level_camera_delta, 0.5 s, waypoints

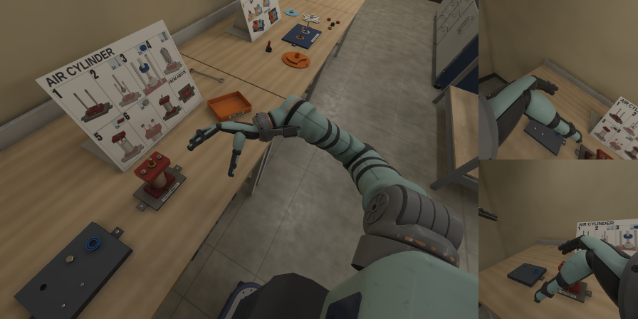R -22 369 264, -50 53 -68, -86 -27 43, 81, tips 13 -10 103, 18 89 104, 3 90 105. L -264 243 2, -7 43 90, 94 -27 20, 81, tips 13 10 103, 18 -89 104, 3 -89 105. Base. Camera 596, 8 81 58, 100 -10 0

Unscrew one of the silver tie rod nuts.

R454546472550501456500t500500500i500500500m500500500 L500500500500500500500 B500500500
